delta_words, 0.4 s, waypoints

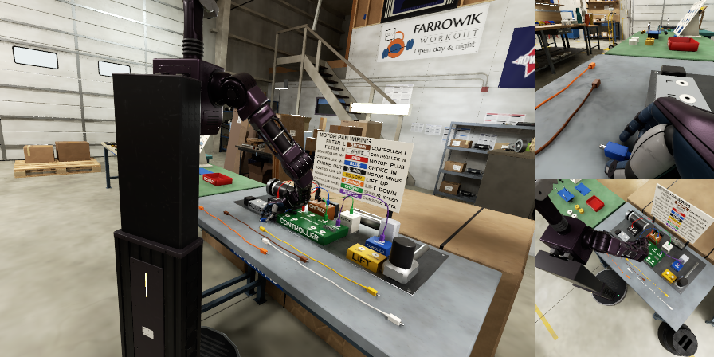R 21 451 1076, -51 77 -39, -60 0 80, 15, tips 13 20 105, 13 59 105, 5 36 62, -9 34 55, -18 32 50. Base. Camera 463, 2 24 97, 100 -8 0

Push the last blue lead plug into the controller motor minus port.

R down 1 away 1 tipaway 0 close 7t499505500i499496500m500500500r500500500l501500499 B500500500
